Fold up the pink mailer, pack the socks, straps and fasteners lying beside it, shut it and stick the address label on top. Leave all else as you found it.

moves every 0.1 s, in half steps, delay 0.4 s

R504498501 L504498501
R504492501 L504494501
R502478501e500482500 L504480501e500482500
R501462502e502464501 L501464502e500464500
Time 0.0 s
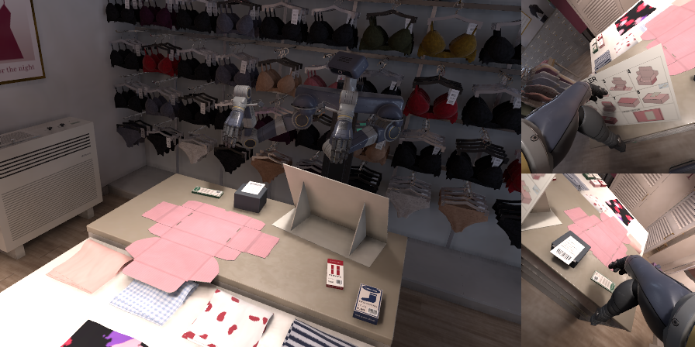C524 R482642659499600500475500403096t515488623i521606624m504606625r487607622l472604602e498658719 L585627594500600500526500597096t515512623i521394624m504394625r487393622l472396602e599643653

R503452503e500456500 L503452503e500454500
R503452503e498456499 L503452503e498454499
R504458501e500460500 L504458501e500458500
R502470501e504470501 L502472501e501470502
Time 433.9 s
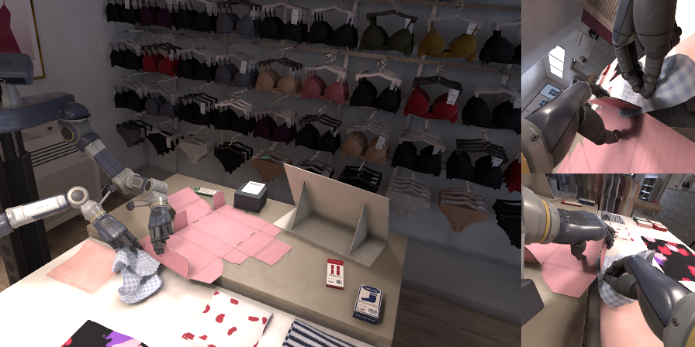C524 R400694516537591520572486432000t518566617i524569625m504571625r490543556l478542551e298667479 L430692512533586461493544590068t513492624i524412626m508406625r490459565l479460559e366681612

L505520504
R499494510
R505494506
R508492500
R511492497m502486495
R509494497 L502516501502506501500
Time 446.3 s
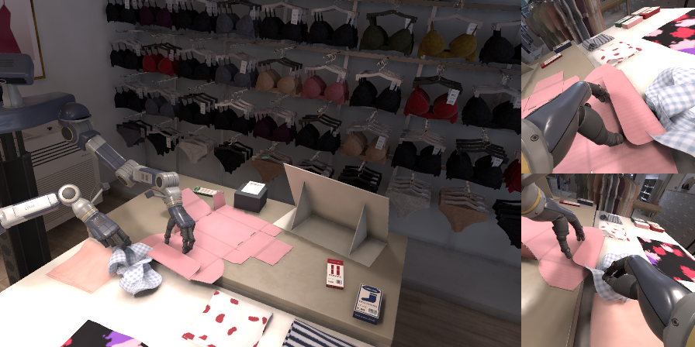C524 R394691513537591520572486432000t519566617i525568625m504562624r490543556l478542551e294667476 L440695520485594470418505557080t515500624i523404626m506406625r490460566l479461559e373667605

Li500503499m500499500
Li500503500
Li500504501
hold
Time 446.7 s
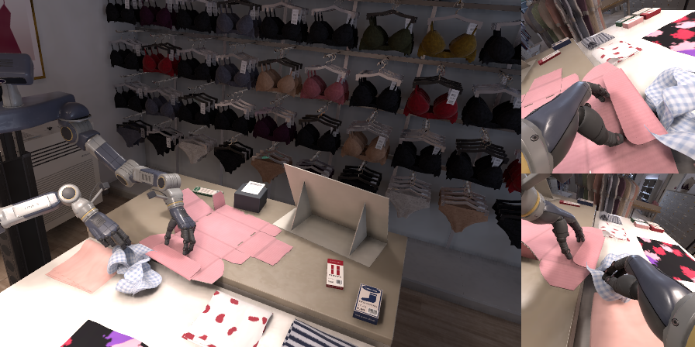C524 R394691513537591520572486432000t519566617i525568625m504562624r490543556l478542551e294667476 L440696520484594468418505557081t515500624i523403625m506406625r490460566l479461559e373667604

L495520503499496496500i500505501m499498500
L496516505495492490500
L495516509497484489500
L495516509502476488500i500499500
L496518507507474492500t497498500m500501500
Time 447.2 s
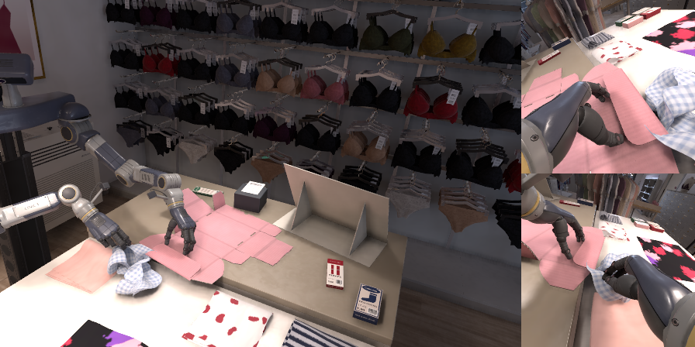C524 R394691513537591520572486432000t519566617i525568625m504562624r490543556l478542551e294667476 L440696520484594469418505557081t516501624i524404625m507407625r490460566l479461559e373667604

L496520505510476495500
L499520502509484498500t497499501
L500522500508492507500t497499501
L499522498506498508500
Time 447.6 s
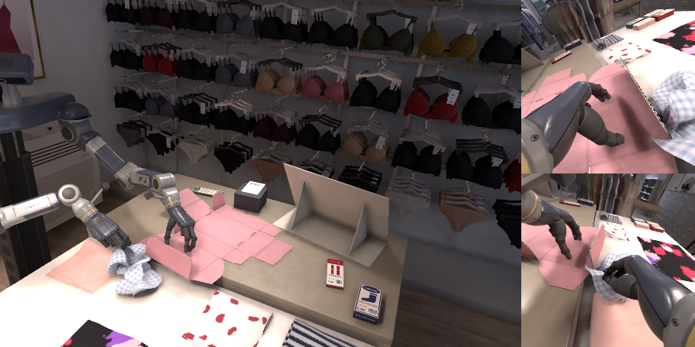C524 R394691513537591520572486432000t519566617i525568625m504562624r490543556l478542551e294667476 L441695521494594466412511546080t517501624i524408625m506405625r490460566l479461559e371672607

L496520499
hold
Lt499500500m501501501
Lt500496500i500502500m500503500r500500499l500500499
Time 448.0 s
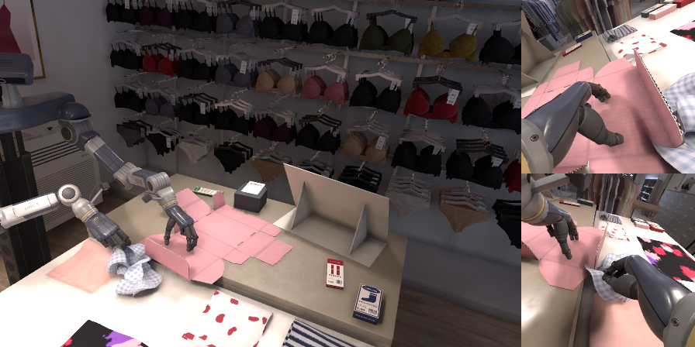C524 R394691513537591520572486432000t519566617i525568625m504562624r490543556l478542551e294667476 L442696522495596472407505536079t515500625i524407625m506406625r490460566l479461559e371670604

Lt500494501i500503501m500504501r500500497l501500497
hold
Lt500495500i500501500r500500497l501500497
Lt500494500i500501500m500504500r500500497
R499496502 Lt500490501i500503500m500506500l500500498
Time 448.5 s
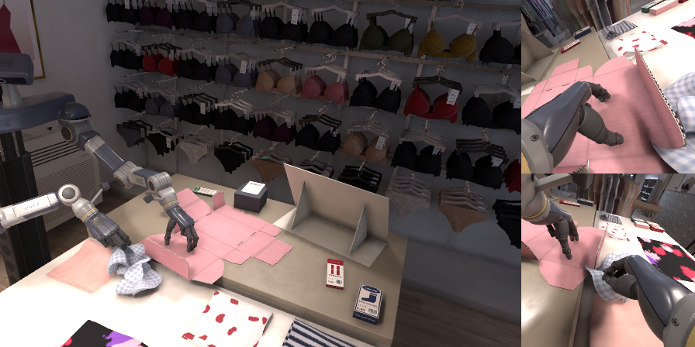C524 R394691513537591520572486432000t519566617i525568625m504562624r490543556l478542551e294667476 L442696522493596473407504536079t515501625i524408625m506406625r491460565l479461559e372669603

R500490508 Lt500491501i500501500m500505500r499500497l500500498
R500486513 Lt500494501i500499500m500502500l500500498
R498486514 Lt500496500r500499498l500499499
R498486514e511488499 Lt500498500i500498499m500500501
